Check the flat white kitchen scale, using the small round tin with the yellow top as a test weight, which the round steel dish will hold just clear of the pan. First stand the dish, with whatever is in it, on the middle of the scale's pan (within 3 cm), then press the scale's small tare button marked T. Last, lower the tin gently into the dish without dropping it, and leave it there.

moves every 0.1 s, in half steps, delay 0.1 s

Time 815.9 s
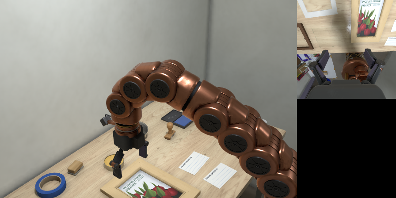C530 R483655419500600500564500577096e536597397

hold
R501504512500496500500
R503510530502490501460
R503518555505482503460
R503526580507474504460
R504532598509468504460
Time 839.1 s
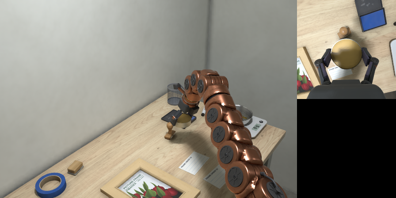C530 R532690532478592532583500556081e555639453

R603500549502510500500
R601500549500510500500
R603500551500510500500
R603498549502510500500
R601496549502510501500
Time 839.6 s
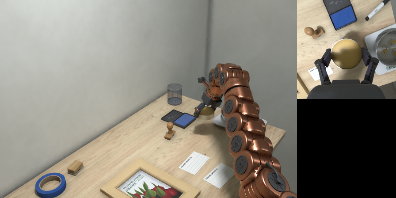C530 R560690546481592534587500549081e572639464

R601502549500510502500
R596508548500510500500
R594508547502510500500
R589510544502508501500
R582516541502508501500
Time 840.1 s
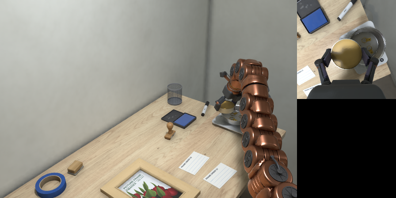C530 R585692559484592536592500540081e589644477

R573516536502508501500
R551514524e546510519
R535508516e537490507
R514500507e518486500
R506500500500502500500
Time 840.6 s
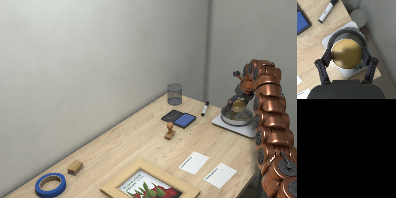C530 R600695567485591538593500536081e603648485

hold
R498498500
hold
R500502500
R500512498
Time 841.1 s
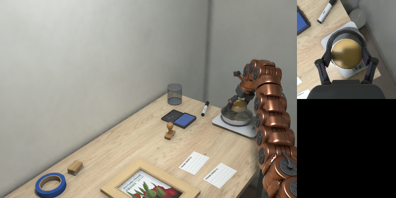C530 R600695567486591538593500536081e604648485

R500526498
R500534500
R502538500
R500538498
R500528500
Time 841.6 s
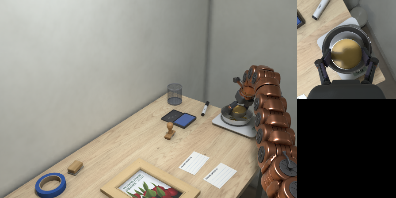C530 R600704567485592538593500536081e603648484

R500520500
R500512500
R500508500
R500508500
hold
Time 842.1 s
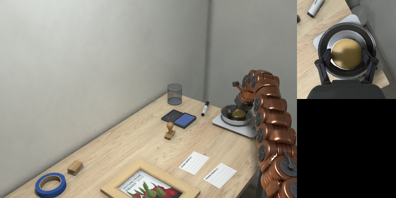C530 R600709567486591538593500536081e603649484

hold
R500502500500500500514
R500502500500500500508
hold
hold
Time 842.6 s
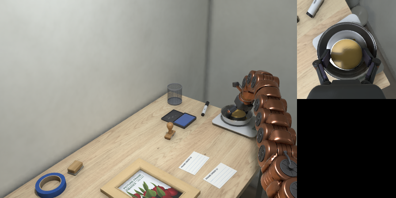C530 R600709567485591538593500536089e603649484

R500498498
R500484498
R501466498500500500507
R502448493
R505432486
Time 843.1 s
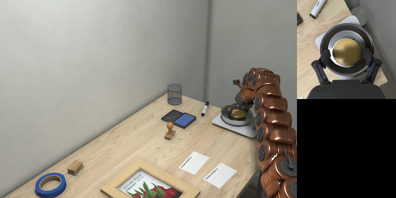C530 R600705566485591538593500536091e603648483

R509422471
R515420459
R514424457
R512436466
R509456477
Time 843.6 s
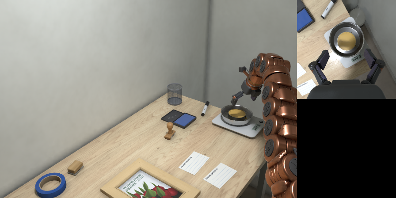C530 R603685558485591539593500536096e606633476

R506472484
R504488491
hold
hold
hold
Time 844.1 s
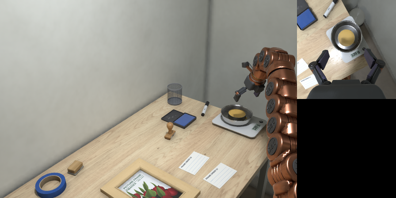C530 R604679555485591538593500536096e607628472

hold
hold
hold
hold
hold
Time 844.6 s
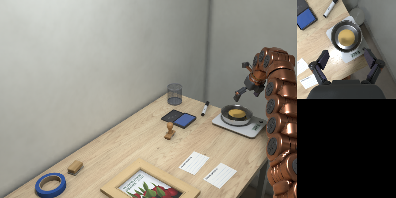C530 R604679555485591538593500536096e607628473

hold
hold
hold
hold
hold
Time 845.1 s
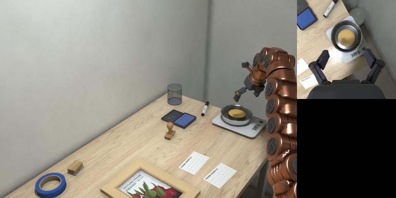C530 R604679555485591538593500536096e607628473

done
